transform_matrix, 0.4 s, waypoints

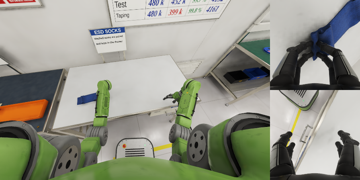R 416 -326 847, -3 17 -98, 79 61 8, 126, tips 18 -71 147, 18 71 147, -18 71 147, -18 -71 147. L 526 289 822, 20 38 -91, 42 80 43, 7, tips 18 10 148, 18 -13 148, -18 -11 147, -18 11 147. Base. Camera 103 -3 1551, 55 -2 -83, -3 -100 0
right matrix: -0.613 0.790 -0.027 0.416 0.776 0.607 0.172 -0.326 0.152 0.085 -0.985 0.847; gripper: 0.126; thumb: 0.018 -0.071 0.147; index: 0.018 0.071 0.147; middle: -0.018 0.071 0.147; ring: -0.018 -0.071 0.147
left matrix: -0.883 0.424 0.198 0.526 0.468 0.800 0.376 0.289 0.001 0.425 -0.905 0.822; gripper: 0.007; thumb: 0.018 0.010 0.148; index: 0.018 -0.013 0.148; middle: -0.018 -0.011 0.147; ring: -0.018 0.011 0.147
base: 0.000 0.000 0.000

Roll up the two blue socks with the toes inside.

right matrix: -0.613 0.790 -0.027 0.416 0.775 0.607 0.172 -0.326 0.153 0.085 -0.985 0.847; index: 0.018 0.072 0.147; middle: -0.018 0.072 0.147
left matrix: -0.896 0.411 0.171 0.525 0.445 0.834 0.326 0.291 -0.009 0.368 -0.930 0.831; gripper: 0.000; thumb: 0.018 0.006 0.146; index: 0.018 -0.009 0.147; middle: -0.018 -0.003 0.147; ring: -0.018 0.003 0.147
